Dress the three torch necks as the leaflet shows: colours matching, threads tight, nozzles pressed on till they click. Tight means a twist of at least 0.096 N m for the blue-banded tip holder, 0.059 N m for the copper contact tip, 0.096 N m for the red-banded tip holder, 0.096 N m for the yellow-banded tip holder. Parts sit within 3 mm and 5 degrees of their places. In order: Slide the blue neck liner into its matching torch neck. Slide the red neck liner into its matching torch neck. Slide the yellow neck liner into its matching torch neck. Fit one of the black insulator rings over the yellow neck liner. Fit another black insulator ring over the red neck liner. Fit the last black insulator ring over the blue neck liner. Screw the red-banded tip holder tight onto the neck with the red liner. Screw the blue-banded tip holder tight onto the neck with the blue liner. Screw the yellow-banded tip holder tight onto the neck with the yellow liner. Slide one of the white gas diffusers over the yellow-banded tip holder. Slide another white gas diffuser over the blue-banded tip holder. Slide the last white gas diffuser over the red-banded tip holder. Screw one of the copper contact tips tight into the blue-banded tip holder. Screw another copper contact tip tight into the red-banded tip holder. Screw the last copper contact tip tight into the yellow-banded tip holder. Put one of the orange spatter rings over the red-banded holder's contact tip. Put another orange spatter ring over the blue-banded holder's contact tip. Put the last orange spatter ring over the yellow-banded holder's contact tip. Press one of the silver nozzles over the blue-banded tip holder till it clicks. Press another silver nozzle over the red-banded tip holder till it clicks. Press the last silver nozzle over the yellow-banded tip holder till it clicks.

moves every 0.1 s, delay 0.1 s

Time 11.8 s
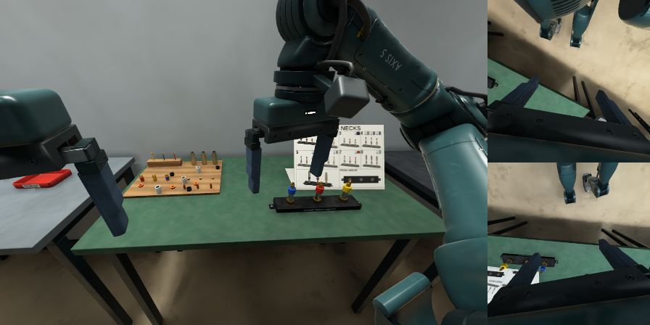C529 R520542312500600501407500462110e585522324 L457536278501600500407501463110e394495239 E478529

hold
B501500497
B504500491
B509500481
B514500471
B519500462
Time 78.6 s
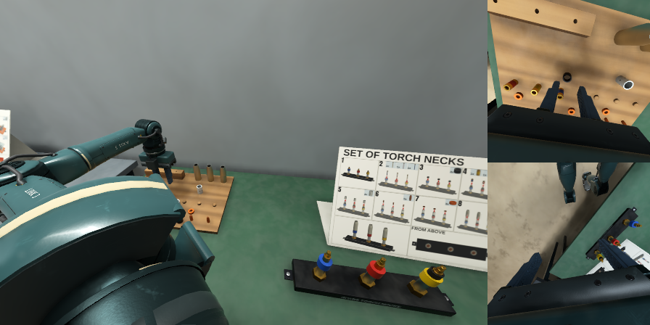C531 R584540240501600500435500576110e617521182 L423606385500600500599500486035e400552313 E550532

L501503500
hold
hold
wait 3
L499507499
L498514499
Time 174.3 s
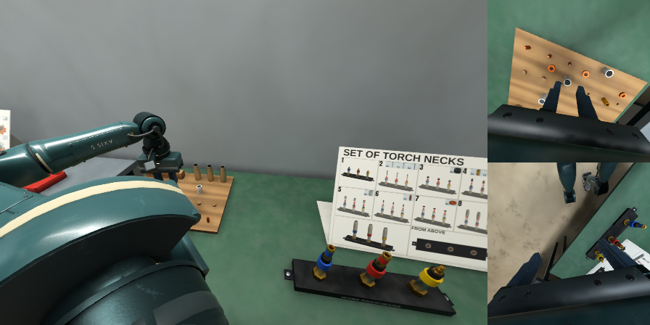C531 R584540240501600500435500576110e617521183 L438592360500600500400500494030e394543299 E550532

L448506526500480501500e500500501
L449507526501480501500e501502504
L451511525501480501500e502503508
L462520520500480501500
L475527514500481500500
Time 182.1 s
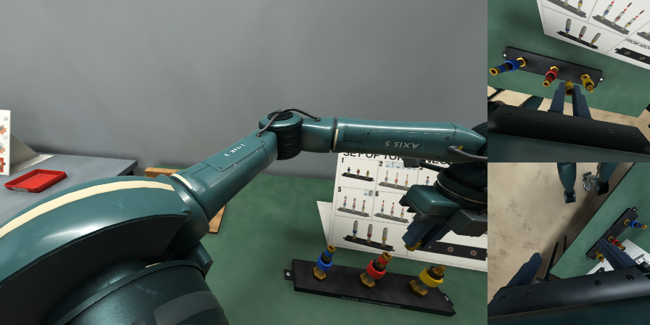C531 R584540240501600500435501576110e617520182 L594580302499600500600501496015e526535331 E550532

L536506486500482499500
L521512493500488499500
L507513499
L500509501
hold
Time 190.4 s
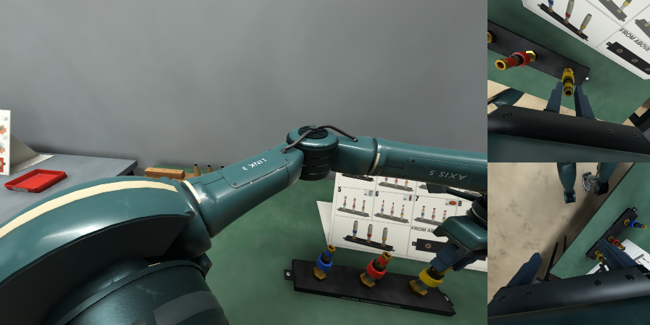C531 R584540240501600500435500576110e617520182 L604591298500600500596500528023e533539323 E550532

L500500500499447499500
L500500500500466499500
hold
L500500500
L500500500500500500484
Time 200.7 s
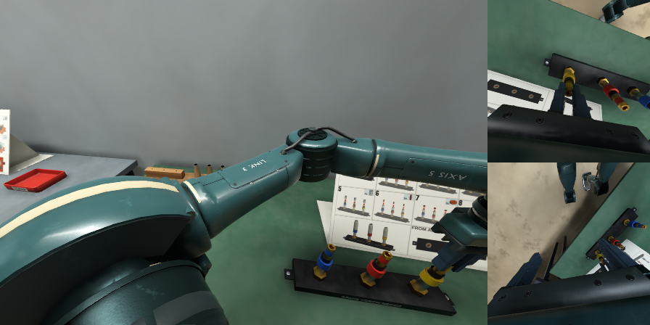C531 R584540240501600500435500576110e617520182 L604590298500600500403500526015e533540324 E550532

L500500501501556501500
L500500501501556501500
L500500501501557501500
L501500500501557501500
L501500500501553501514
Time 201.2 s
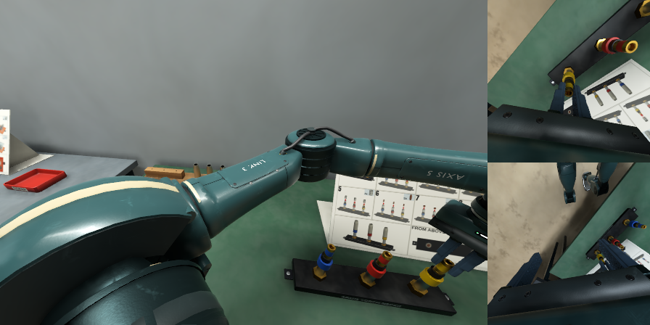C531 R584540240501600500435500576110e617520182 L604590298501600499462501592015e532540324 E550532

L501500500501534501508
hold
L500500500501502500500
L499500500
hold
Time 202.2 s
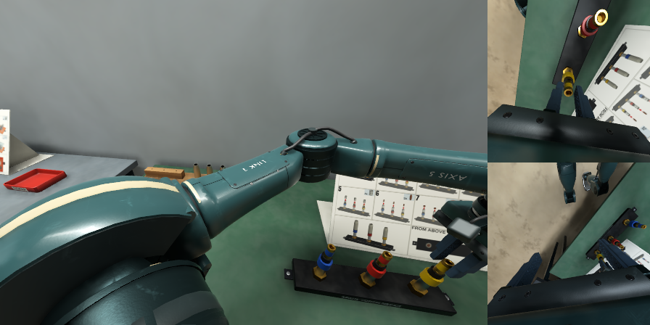C531 R584540240501600500435500576110e617520182 L604590299500600500491500600023e533540323 E550532

L500500500499445499500
L500500500499445499500
L500500499500445499500
L500500500500445499500
L500500500500445499500
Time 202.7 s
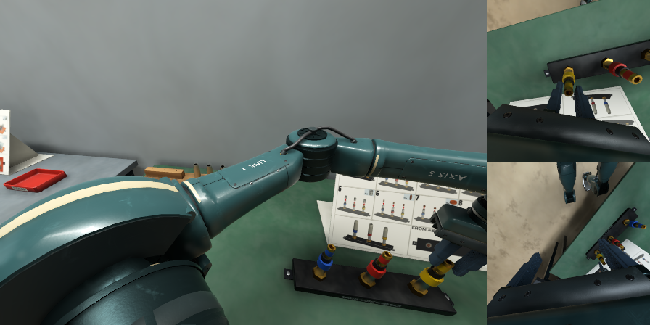C531 R584540240501600500435500576110e617520182 L604590298500600500407500538023e533540323 E550532

L500500500499444499500
L500500500499445499500
L500500500499445499500
L500500500500445499500
L500500500500444499500
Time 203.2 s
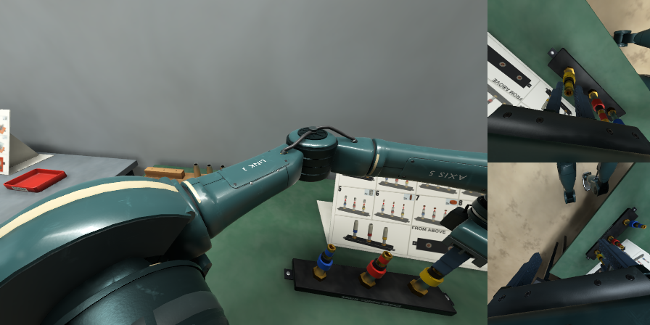C531 R584540240501600500435500576110e617520182 L604590299500600500413500451023e533539323 E550532

L500500499499445499500
L500500500499445499500
L500500500500445499500
L500500500500445500500
L500500500500444499500
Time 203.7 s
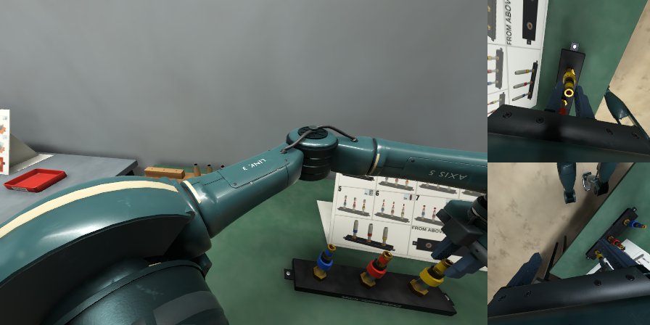C531 R584540240501600500435500576110e617520182 L604590298500600500494500400023e533539323 E550532

L500500500500444499500
L500500500500444499500
L500500500499445499500
L500500500499445499500
L500500500500445499500
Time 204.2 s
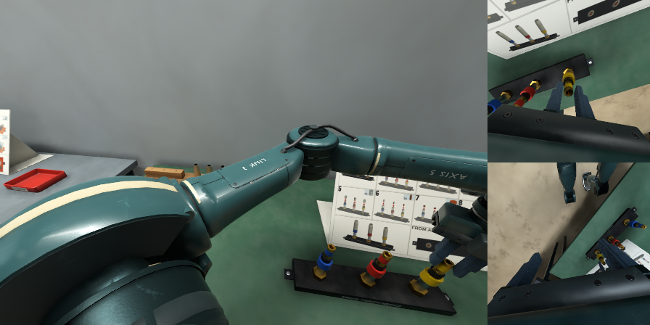C531 R584540240501600500435500576110e617520182 L604590298500600500581500441023e533539323 E550532

L500500500500448500500
L500500500500466500500
hold
hold
L500500500500500500484
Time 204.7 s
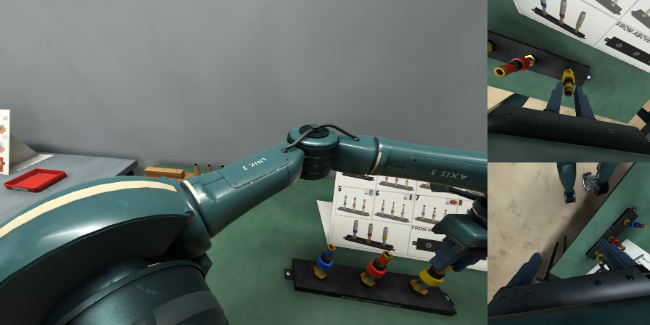C531 R584540240501600500435500576110e617520182 L604590298500600500600500497023e533538323 E550532

hold
hold
hold
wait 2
L500500500500522500500
L500500500500545501500
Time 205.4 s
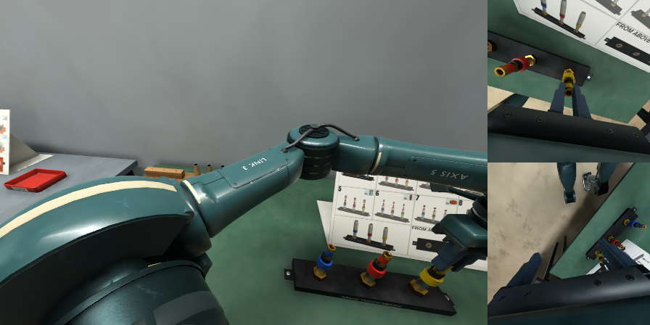C531 R584540240501600500435500576110e617520182 L604590298500600500600500497015e533538323 E550532

L500500500500555501500
L500500500500555501500
L500500500500555501500
L500500500501555501500
L500500500501555501500
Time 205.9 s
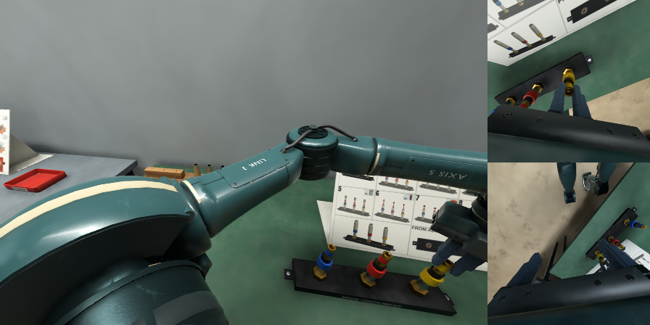C531 R584540240501600500435500576110e617520182 L604590298500600499560499420015e533539323 E550532

L500500500501556501500
L500499500501555501500
L500499500501555501500
L500499500501555501500
L500499500501556501500
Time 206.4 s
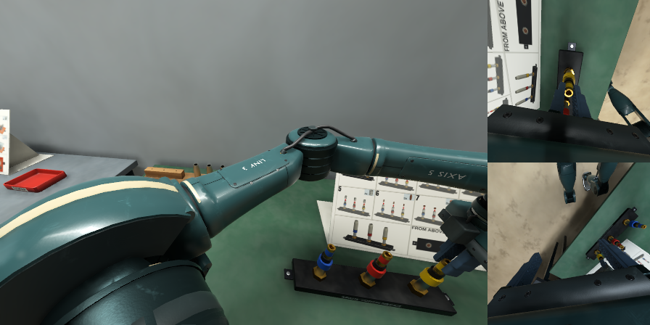C531 R584540240501600500435500576110e617520182 L604591298500600499466499406015e532539324 E550532

L500499500501555501500
L500499500501555501500
L500499500501555501500
L500499500501556500500
L500499500500556500500
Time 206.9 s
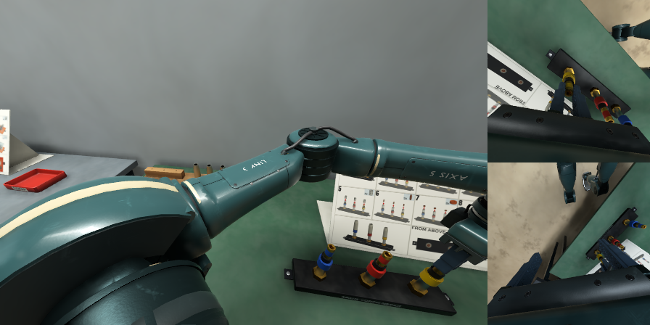C531 R584540240501600500435500576110e617520182 L604591298499600500402499478015e533539323 E550532

L500499500500556501500
L500500500500556501500
L500500500501556501500
L500500500501556501500
L500500500501556501500
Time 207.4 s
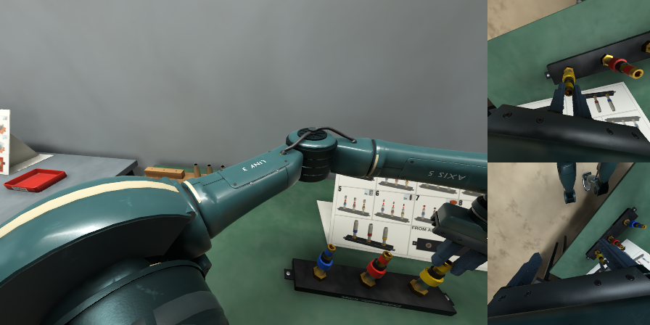C531 R584540240501600500435500576110e617520182 L604590298500600500428500570016e533540323 E550532

L500500500500556501500
L500500500501552501500
L500500500501534501500
hold
L500500500500503500500
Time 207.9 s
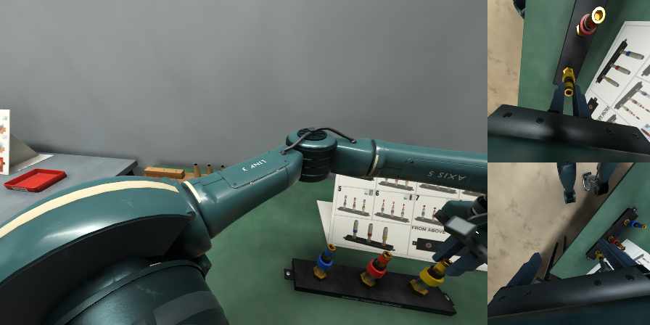C531 R584540240501600500435500576110e617520182 L604590298500600500508500600015e533540323 E550532

hold
hold
L500500500500500500515
hold
hold
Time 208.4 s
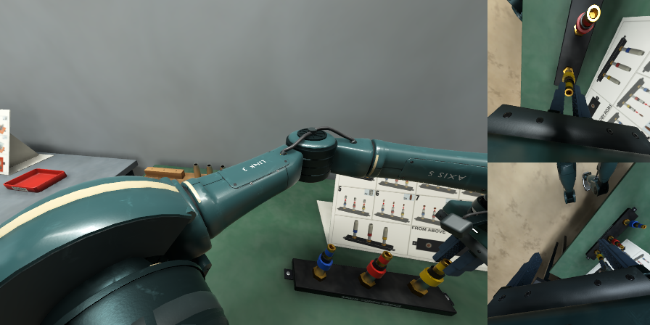C531 R584540240501600500435500576110e617520182 L604590298500600500510500599016e533540323 E550532

hold
hold
hold
L500500500500477500500
L500498500500456500500
L500487500500459500500
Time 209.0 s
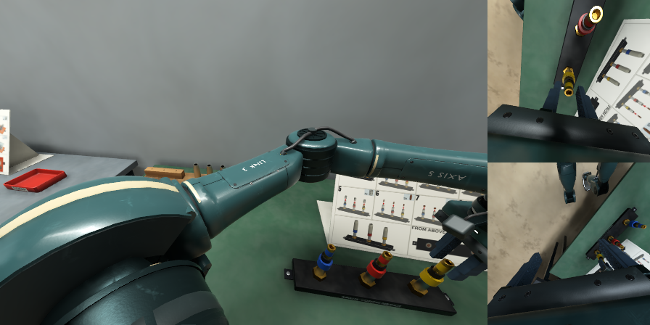C531 R584540240501600500435500576110e617520182 L604590298500600500499500600030e533540323 E550532

L497476501500472500500
L486469508500479499500
L473470516500481499500
L461483524500481500500
L454498527499482501506
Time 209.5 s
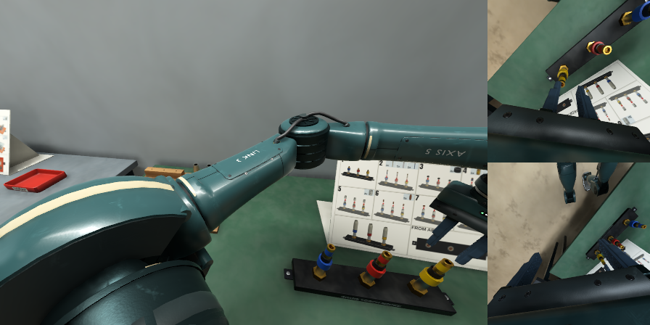C531 R584540240501600500435500576110e617520182 L598579302501600500447500585030e528534328 E550532

L450507529499482501500
L450509529499481500500
L449509529499481500500
L450509529499481501500
L450509530499482501500
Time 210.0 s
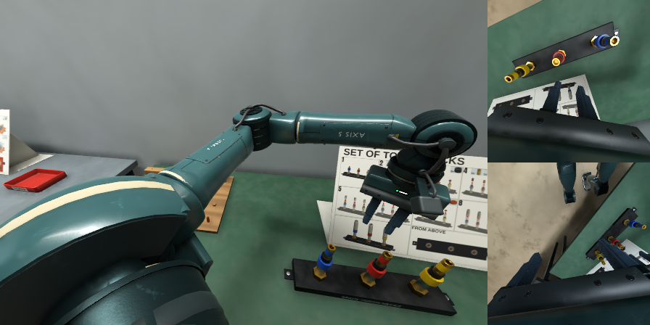C531 R584540240501600500435500576110e617520182 L574580316501600500422501562030e505536347 E550532

L450509529500482501500
L449509529500481501500
L450509529500481501500
L451509530499481501500
L451508529499482501500
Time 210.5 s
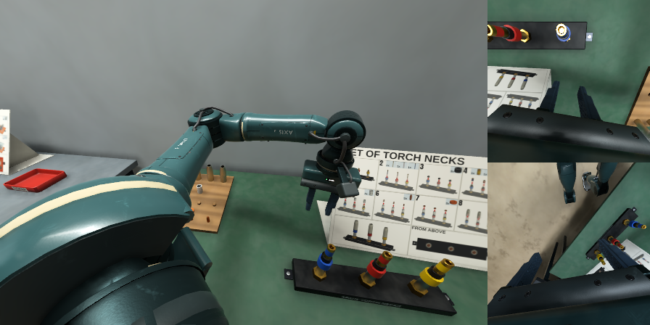C531 R584540240501600500435500576110e617520182 L548585332501600501405500532036e476540356 E550532

L451508528500482500500
L451508529500481500500
L451508530500481500500
L452508529500481501500
L452508529500481501500
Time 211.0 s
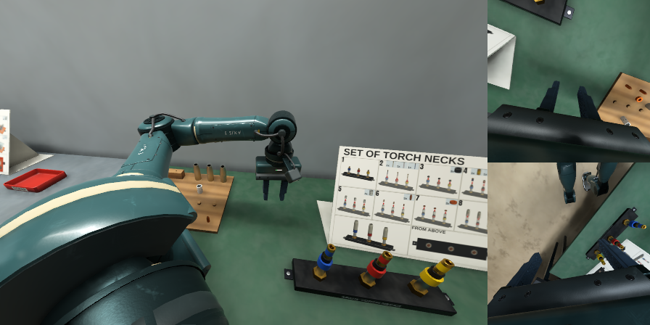C531 R584540240501600500435500576110e617520182 L519589349501600500400501495036e441544351 E550532

L451508529500481500500
L451508530500482500500
L452508530500482501500
L452508529500481501500
L452508529500481500500
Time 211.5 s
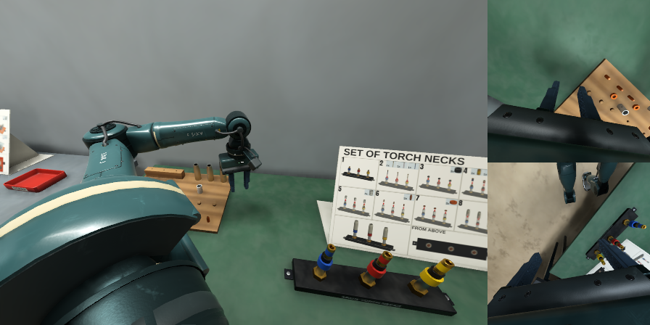C531 R584540240501600500435500576110e617520182 L496593363500600500406500465036e424544341 E550532

L451508530500481500500
L451508530500481500500
Re501500500 L451508530500481501500e484501483
L453510529501482501500
L459514525501482500500
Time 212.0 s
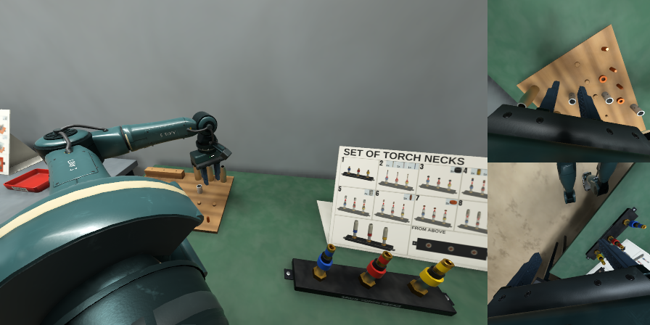C531 R584540240501600500435500576110e617520182 L470598378500600499424500435036e411544330 E550532

L467518519500483500500
L481517511500489500500
L494515505
L500508501
L501503500
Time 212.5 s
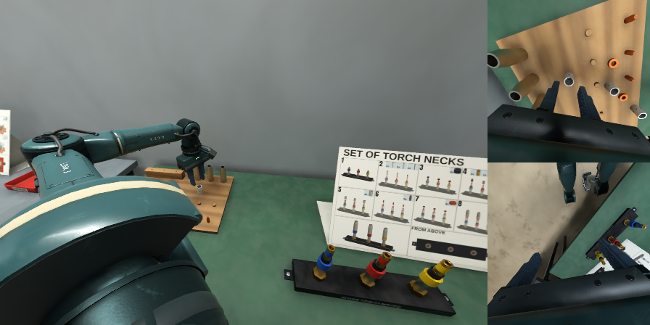C531 R584540240501600500435500576110e617520182 L456607387500600500441500419036e409544328 E550532

hold
hold
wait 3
L500506499
L501513499500499500500
L501517499
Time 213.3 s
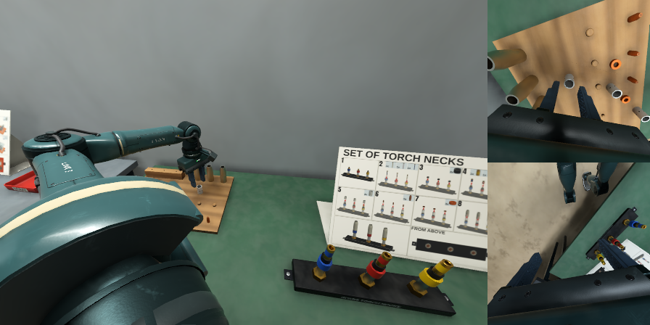C531 R584540240501600500435500576110e617520182 L456609386500600500441500419036e409544328 E550532

L500516499
L499513499
L500511500
L500508500
L500505500
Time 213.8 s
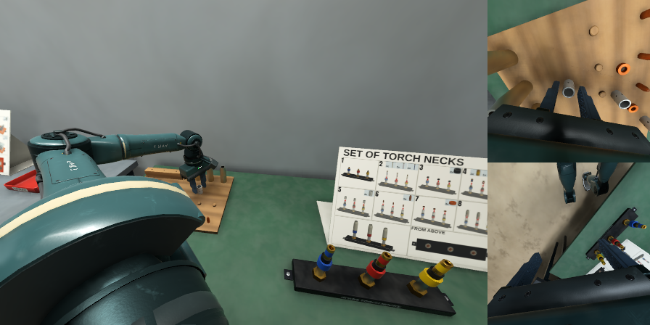C531 R584540240501600500435500576110e617520182 L456616386500600500441500419036e410544329 E550532

L500502500
hold
hold
L500500500500500500474
hold
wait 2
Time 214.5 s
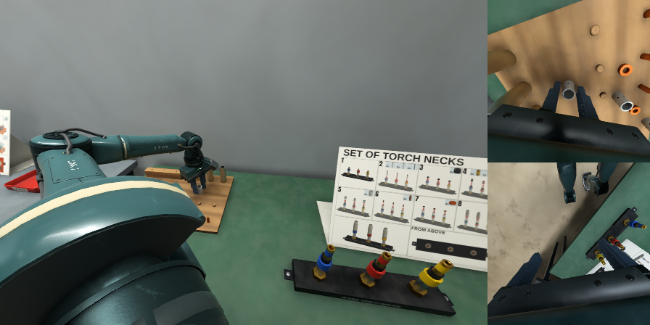C531 R584540240501600500435500576110e617520182 L456616386500600500441500419027e410544329 E550532

hold
hold
L500496500
L500489500
L500482500
L500477500e496503497
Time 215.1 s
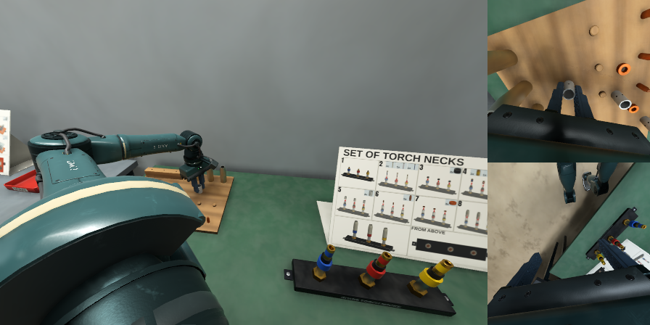C531 R584540240501600500435500576110e617520182 L456613386500600500441500419020e410543328 E550532

L500479500
L500484500
L500491500
hold
hold
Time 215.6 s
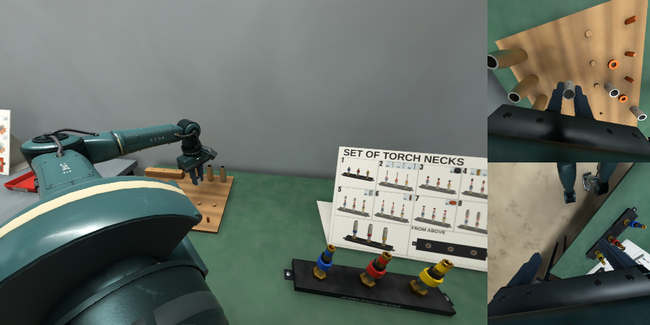C531 R584540240501600500435500576110e617520182 L456605386500600500441500419020e409544327 E550532

hold
L510498494500494500500
L521496488500487500500
L533493481500483500500
L540492476500483500500
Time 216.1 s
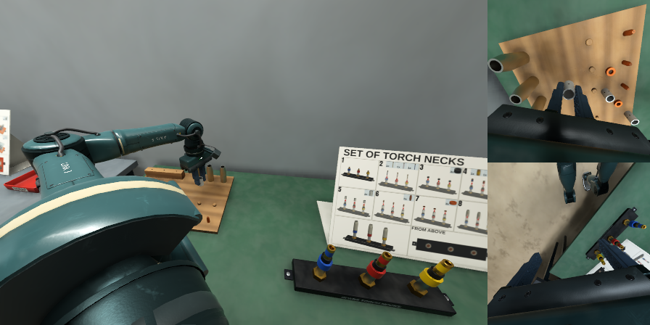C531 R584540240501600500435500576110e617520182 L460604384500600500449500414020e410544328 E550532

L544491473500483500500
L545490472500483500500
L546490472499483500500
L546491472499483500500
L546491472500483499500
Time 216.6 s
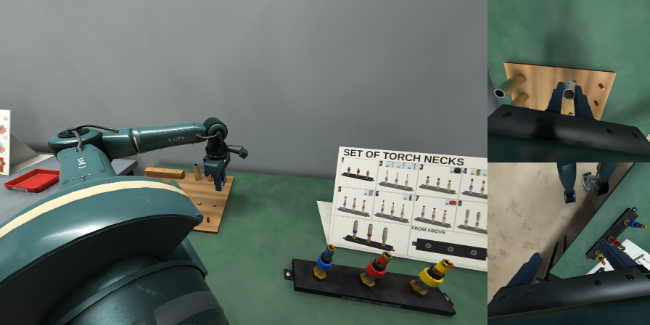C531 R584540240501600500435500576110e617520182 L483599370499600500477500403020e416544335 E550532

L546490472500483499500
L546490472500483500500
Re500500500 L546491472500483500500e539497523
L547491472500483500500
L546490473500483499500
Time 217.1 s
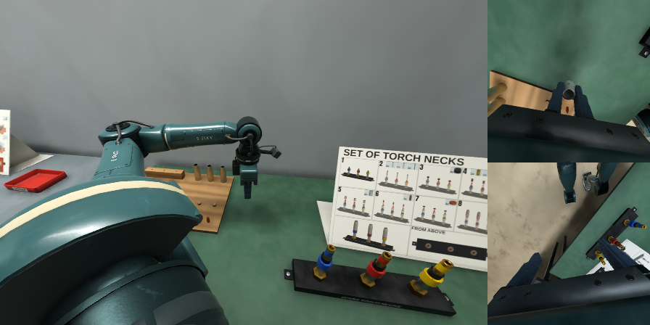C531 R584540240501600500435501576110e617520182 L507595356499600500507500400020e433545347 E550532

L546491472499483499500
L546491472500483499500
L546491473500483500500
L546491473500483500500
L546490473500483500500e555490502
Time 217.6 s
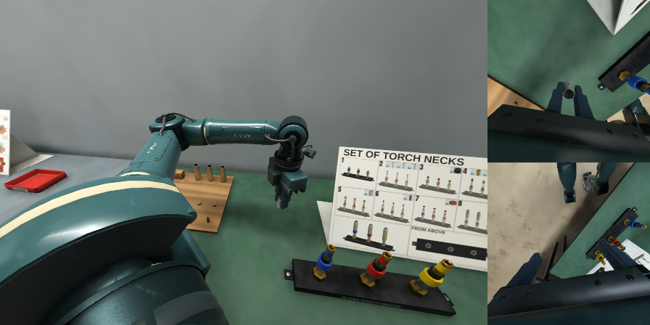C531 R584540240501600500435501576110e617520182 L532590341500600500537500407020e458543355 E550532

L546490472500483499500
L546490473500483499500
L547491473500483499500
L547491473500483499500
L546491472500483499500
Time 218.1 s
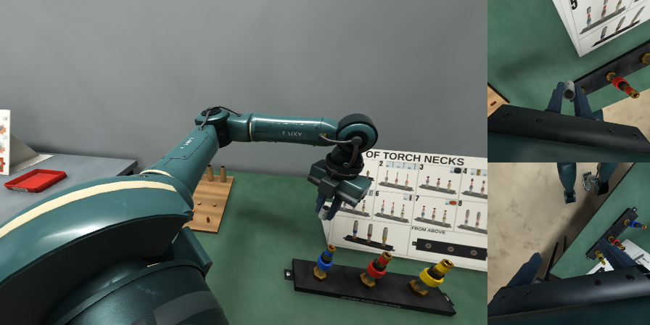C531 R584540240501600500435501576110e617520182 L559584325499600500566500425020e492538353 E550532

L547490472500483499500
L547490473501483499500
L546491474501483499500
L547491473501483499500
L547491473500484499500
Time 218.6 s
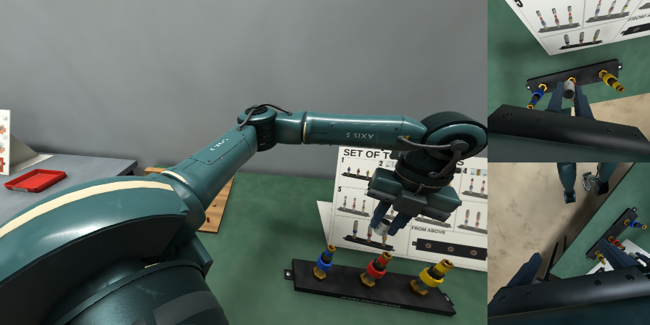C531 R584540240501600500435501576110e617520182 L581580312500600500584500446020e512534342 E550532

L546492473500484499500
L540499477500483499500
L531506483501484499500
L518511491501490499500
L507512498
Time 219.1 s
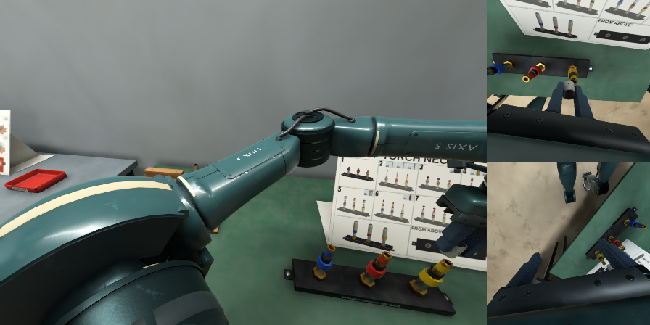C531 R584540240501600500435500576110e617520182 L602578299499600500596501473020e532533324 E550532

L501509501
hold
hold
hold
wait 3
L499502500
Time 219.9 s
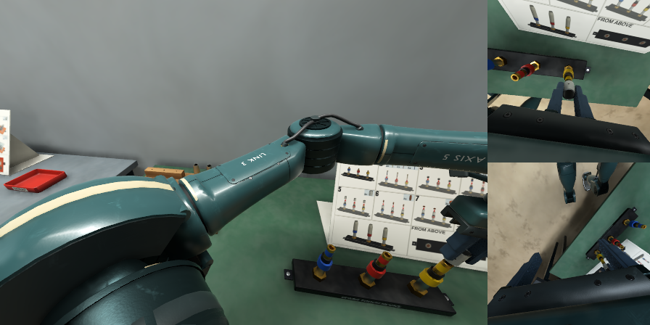C531 R584540240501600500435500576110e617520182 L604582298500600500597500476020e533534322 E550532

L499505499
L500506499
L500506500
L500504500
L500503500
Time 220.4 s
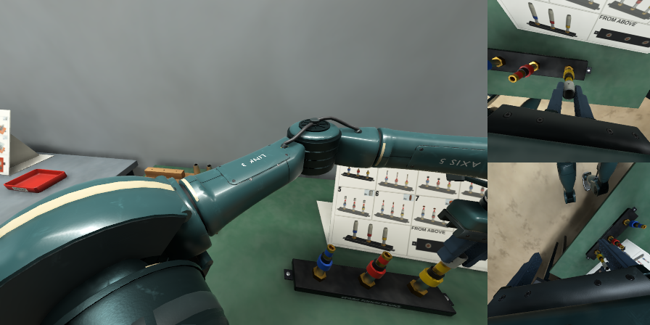C531 R584540240501600500435500576110e617520182 L604584298500600500597500476020e533535323 E550532

hold
hold
hold
L500505500
L500511500
L500514500
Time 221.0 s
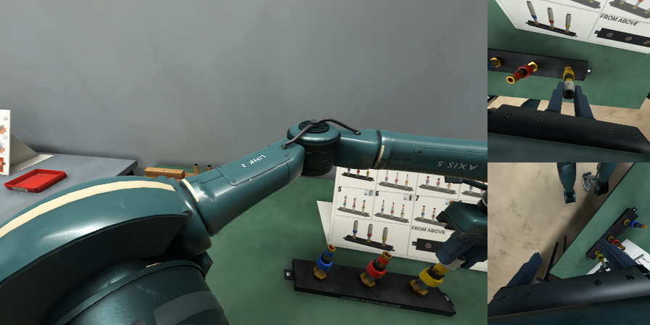C531 R584540240501600500435500576110e617520182 L604586298500600500597500476020e533536323 E550532

L500512500
L500511500
L500509500
L500507500
L500504500499500500515
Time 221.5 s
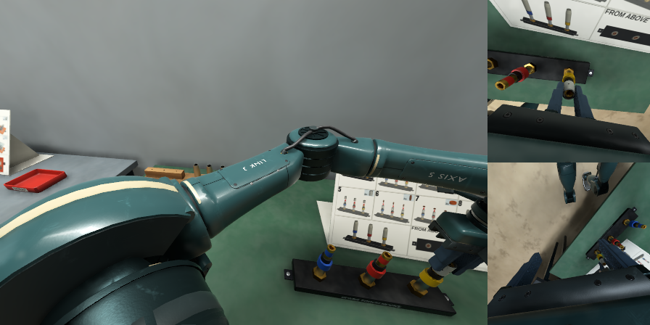C531 R584540240501600500435500576110e617520182 L604592298500600500597500476020e533539323 E550532

L500502500
L500501500500500500500
hold
hold
hold
L500488500
